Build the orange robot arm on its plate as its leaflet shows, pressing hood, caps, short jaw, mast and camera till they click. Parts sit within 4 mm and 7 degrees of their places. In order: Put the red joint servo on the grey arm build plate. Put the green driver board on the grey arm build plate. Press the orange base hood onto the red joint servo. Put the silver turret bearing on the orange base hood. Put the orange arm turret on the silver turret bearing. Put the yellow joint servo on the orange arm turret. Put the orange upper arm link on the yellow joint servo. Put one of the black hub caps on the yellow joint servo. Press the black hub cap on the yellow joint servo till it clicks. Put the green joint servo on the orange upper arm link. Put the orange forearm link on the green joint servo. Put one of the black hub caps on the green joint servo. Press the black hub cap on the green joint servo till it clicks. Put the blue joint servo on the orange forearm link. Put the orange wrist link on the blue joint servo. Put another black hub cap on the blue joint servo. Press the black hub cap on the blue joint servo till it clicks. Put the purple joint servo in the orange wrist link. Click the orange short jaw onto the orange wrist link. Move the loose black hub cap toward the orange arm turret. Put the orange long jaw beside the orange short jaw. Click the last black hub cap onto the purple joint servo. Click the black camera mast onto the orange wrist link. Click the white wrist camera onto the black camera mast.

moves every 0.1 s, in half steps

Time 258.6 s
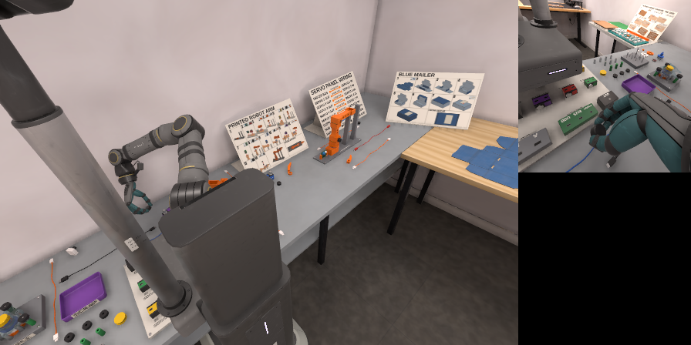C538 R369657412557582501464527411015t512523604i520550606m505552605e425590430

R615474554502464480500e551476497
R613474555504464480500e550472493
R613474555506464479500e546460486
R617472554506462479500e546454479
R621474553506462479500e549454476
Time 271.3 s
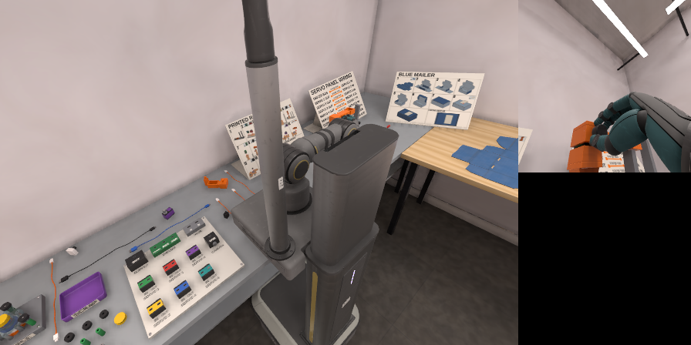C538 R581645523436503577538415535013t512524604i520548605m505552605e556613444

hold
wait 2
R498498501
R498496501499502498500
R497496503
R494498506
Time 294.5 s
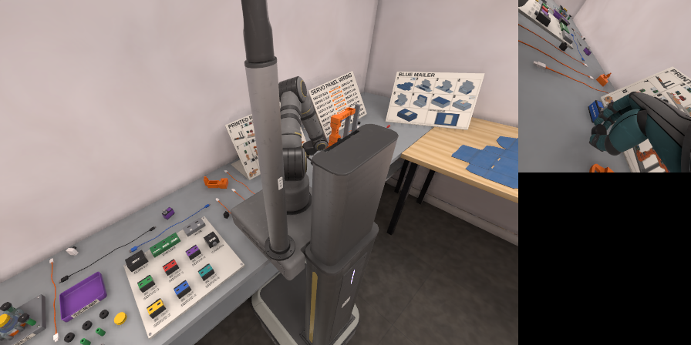C538 R508682482472596497405473516014t513524604i520549605m505552605e516577457

R566472543501532531500
R567468542501534531500
R569466539501534531500
R571466539503534530500
R574464538506534532500
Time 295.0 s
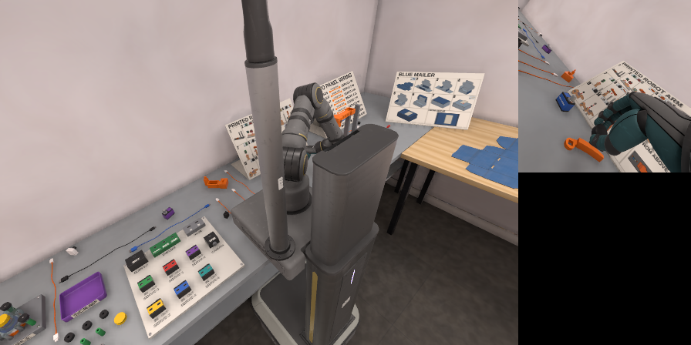C538 R523674492450586508422451538014t513524604i520549605m505552605e530584457

R576464537506534532500
R578462536506532532500
R579462538506532532500
R580462536508532531500
R580462534510532532500
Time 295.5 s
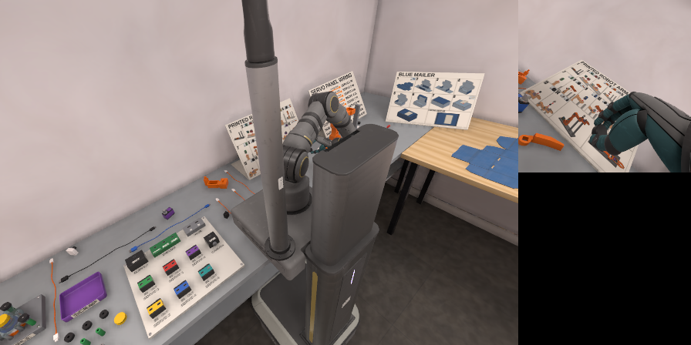C538 R541665501435571526448433553013t513524604i520548605m505552605e542591453

R581462531510530532500e560532463
R582462533510530532500e560534458
R583460533510530532500
R583460531513528534500
R579462532513528536500
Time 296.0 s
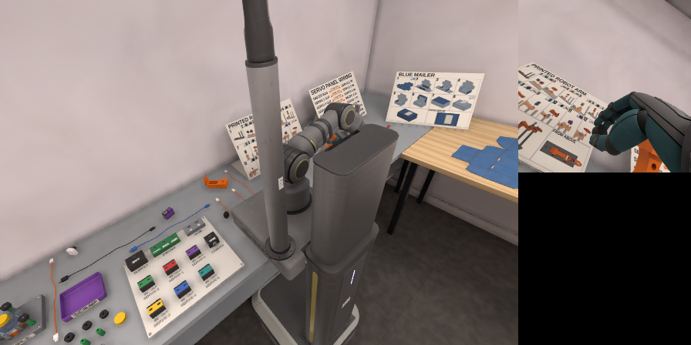C538 R560656508427550547479419555013t513524604i520548605m505552605e554599445

R577464533513526536500
R575466531513526536500
R572468530513524536500
R568472529514522538500
R559478530516520539500
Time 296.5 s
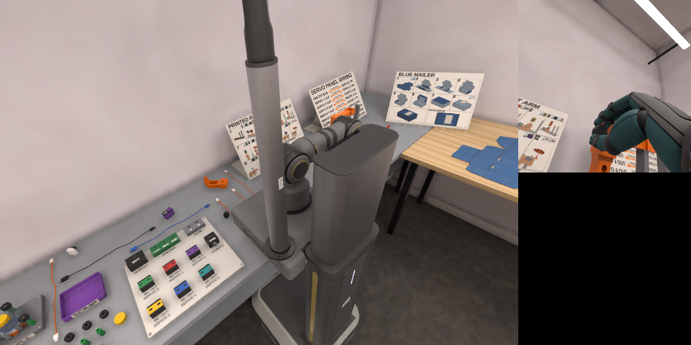C538 R578647515427524564513413547013t513524604i520548605m505552605e559611440

R546488528516518539500
R529494527514516538500
R514498519508512527500
R504500511
hold
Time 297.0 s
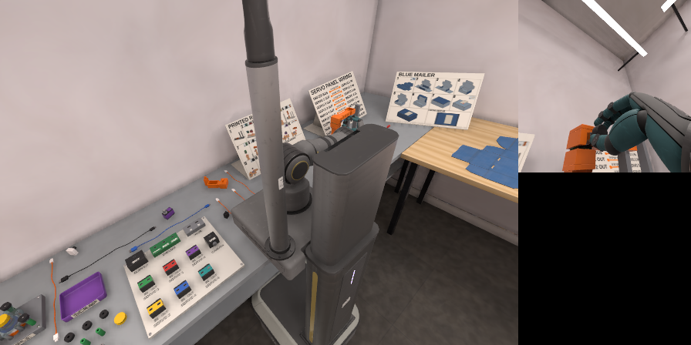C538 R586645520431500573538415536013t513524604i520548605m505553605e559621439

hold
hold
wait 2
R494500502
Rt499512496i499496498
hold
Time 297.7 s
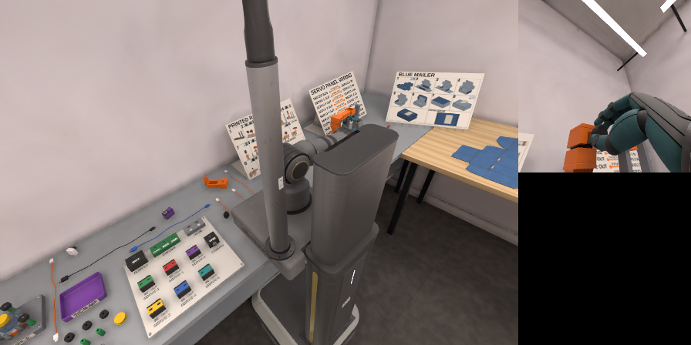C538 R585645520432500573538415536013t512524604i520548605m505553605e559620439

R498498501
hold
hold
R492500502
R489500505
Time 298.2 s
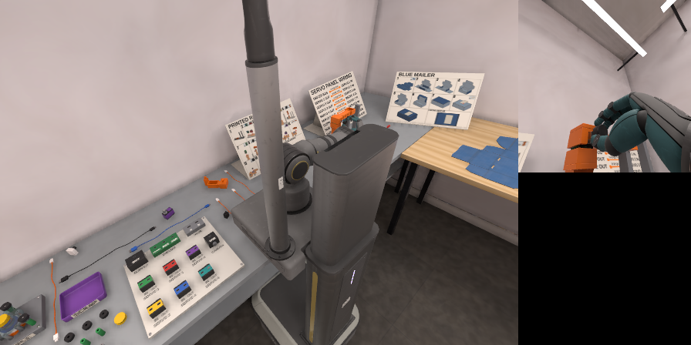C538 R585645520432500573538415536013t511525604i520548604m505553605e559620439

R489500505t501512497
R493500504
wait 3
R498500501
hold
R497500503
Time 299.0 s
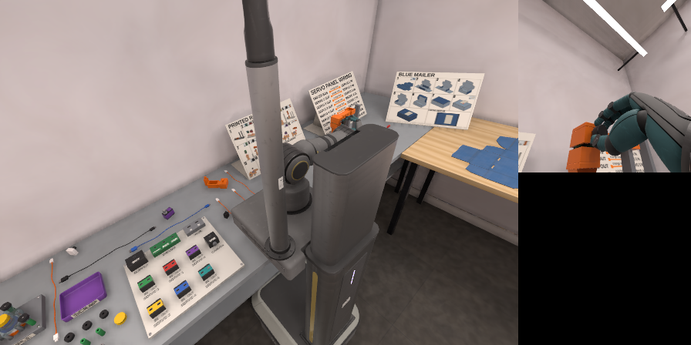C538 R584645521432500573538415536013t512524604i520548604m505553605e559620440

R495500504
R494500506t502512497i499497499m500492497
hold
R494500506
R493498504
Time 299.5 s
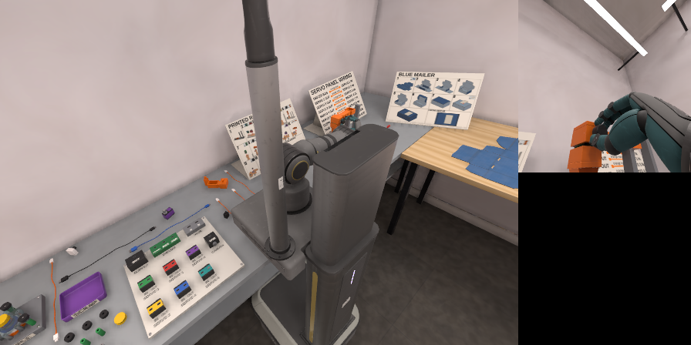C538 R583645522432500573538415536013t513524604i520548605m506553605e559620440

R493500504
R493500504
R495500504
hold
hold
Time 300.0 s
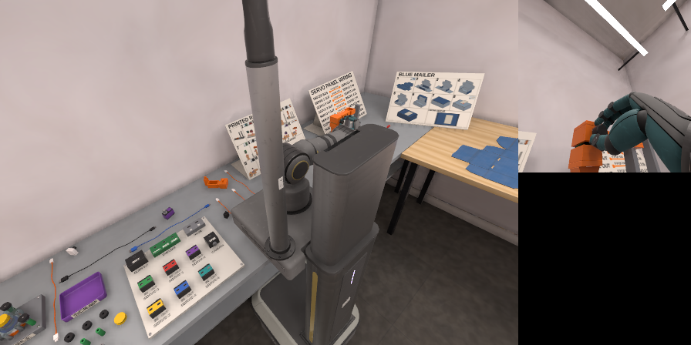C538 R582645522432500573538415536013t513524604i520548605m506553605e559619440

hold
hold
R498498501
R498496501
hold
R497496499
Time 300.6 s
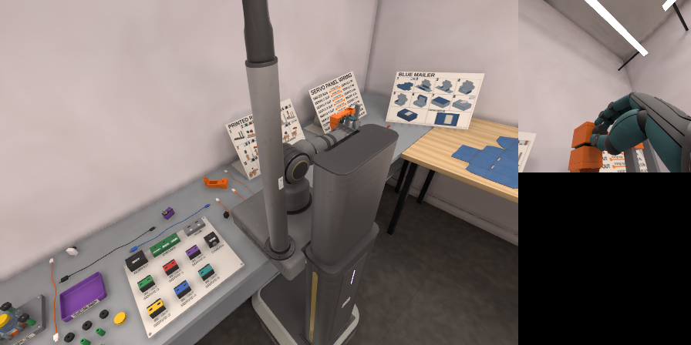C538 R582645522432500573538415536013t513524604i520548605m506553605e559619440

R497496499
R498496501
hold
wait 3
R498500501
hold
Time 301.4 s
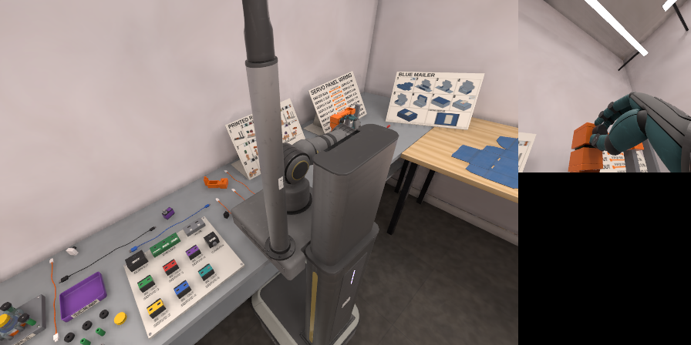C538 R582644522432500573538415536013t513524604i520548605m506553605e559618440

R498502501
hold
hold
R497500503
hold
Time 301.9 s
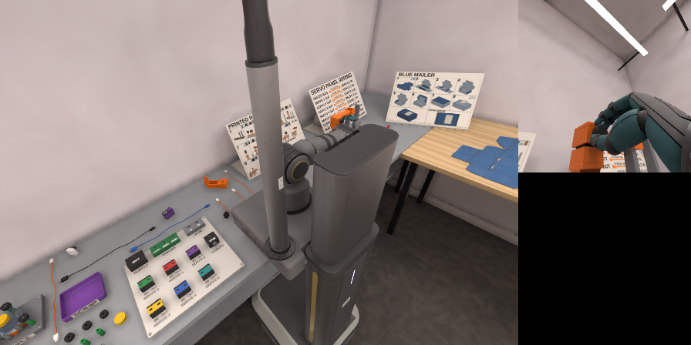C538 R582645522432500573538415536013t513524604i520548605m506553605e559619440

hold
hold
Rt500510497i499498499m500494497
Rt500504499i500499500m500497499
Rt500499500i500501500m500501500
Rt500499500i500501500m500501500
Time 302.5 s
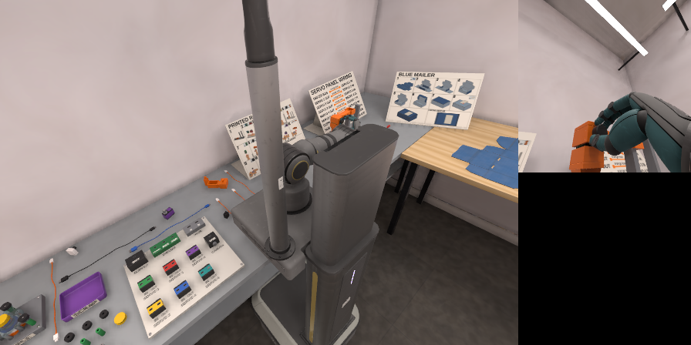C538 R582645522432500573538415536015t513523604i520549605m506553605e558619441

Rt500498500i500502500m500502500
Rt500498500i500502500m500502500
Rt500495500i500506500m500505500
Rt500493500i500511500m500507500
Rt500495500
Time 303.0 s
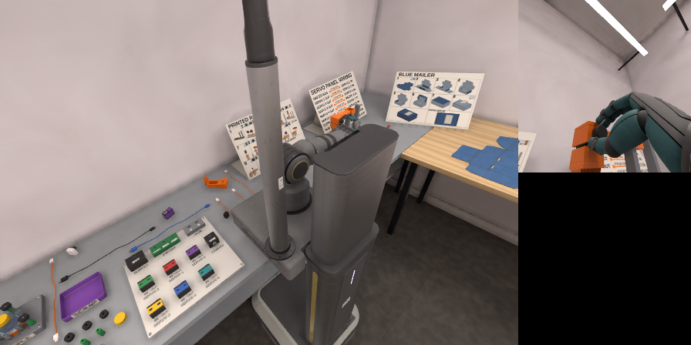C538 R582645522432500573538415536026t512519604i520556605m506559605e558619441

hold
Ri500503500
hold
R499498498
R505500490
R512500479
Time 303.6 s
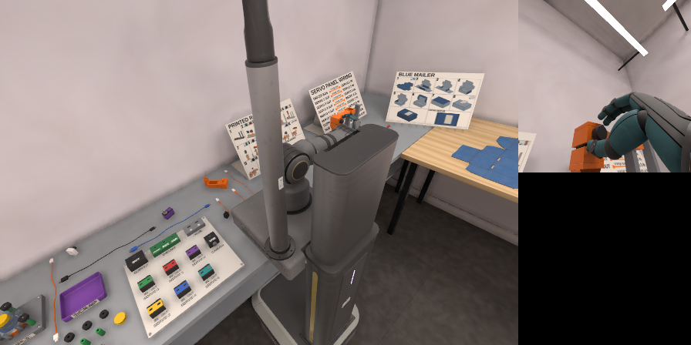C538 R582645522432500573538415536034t512516604i520562605m506562605e559619440

R519500473
R521500473
R515500481
hold
hold
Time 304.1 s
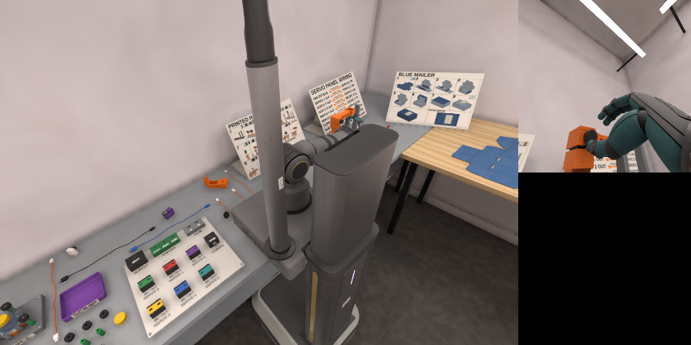C538 R586645517432500573538415536034t512516604i520562605m506562605e560619438

hold
R499490498491498486500t500495500i500505500m500506500
R499480496483498472500t500489500i500511500m500511500
R494468500478496463500t500485500i500516500m500516500
R485468507477494461500t501483500i500517500m500517500
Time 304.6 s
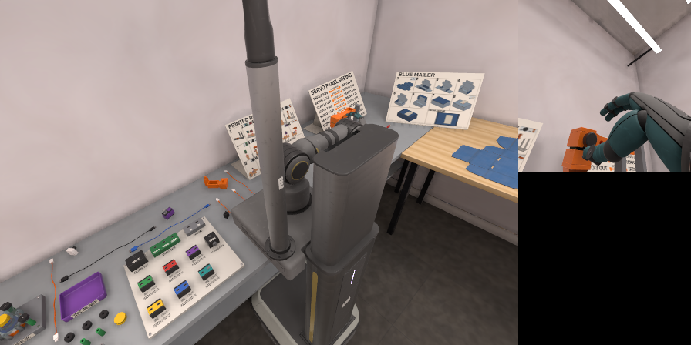C538 R586643516432515572527414544053t512507604i520572605m506572605e561612438

R479468515477494461500t501487500i500510501
R479472519477494461500i500506500
R481474519477494461500t500497500
R483476520477492461500
R483478520477494459500
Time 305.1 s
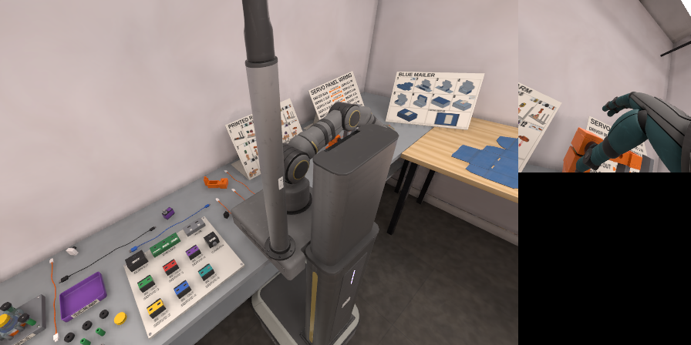C538 R582637520439550561496420560078t513494604i520584605m506584605e556597441

R484482522477494459500
R485484519477494459500
R487488519477492461500
R488488516479494460500
R488490516479494460500
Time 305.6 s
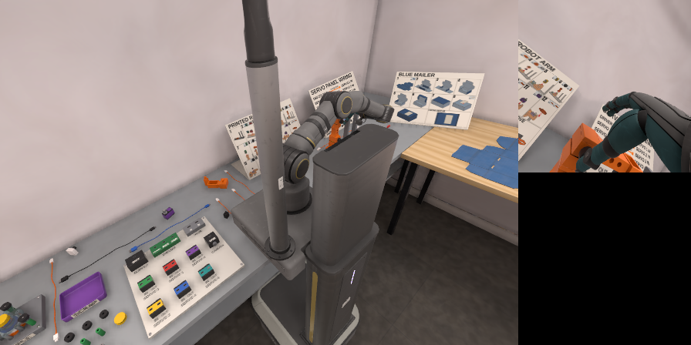C538 R580635524457576548470438572078t513494605i520584605m506584605e549587445

R488492514479494460500
R486494515479494460500e469468508
R488494514479494460500
R487494512479494458500
R486494510479494458500
